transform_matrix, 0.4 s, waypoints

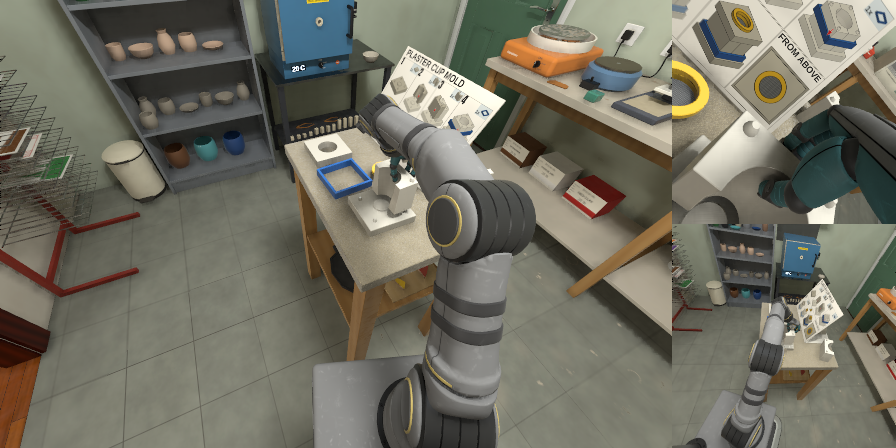R 564 -60 115, -1 4 -100, 33 -94 -4, 17, tips 12 23 104, 18 53 105, 3 54 105. Base. Head -5 49. Camera 18 152 580, 65 -5 -76, -8 -100 0
matrix: 0.942 0.334 -0.006 0.564 0.334 -0.942 0.044 -0.060 0.009 -0.044 -0.999 0.115; gripper: 0.017; thumb: 0.012 0.023 0.104; index: 0.018 0.053 0.105; middle: 0.003 0.054 0.105
base: 0.000 0.000 0.000
head: -0.081 0.860

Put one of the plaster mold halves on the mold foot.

matrix: 0.945 0.326 -0.005 0.563 0.326 -0.944 0.052 -0.059 0.012 -0.051 -0.999 0.098; gripper: 0.002; thumb: 0.013 0.041 0.098; index: 0.017 0.040 0.100; middle: 0.003 0.048 0.103
head: -0.083 0.860
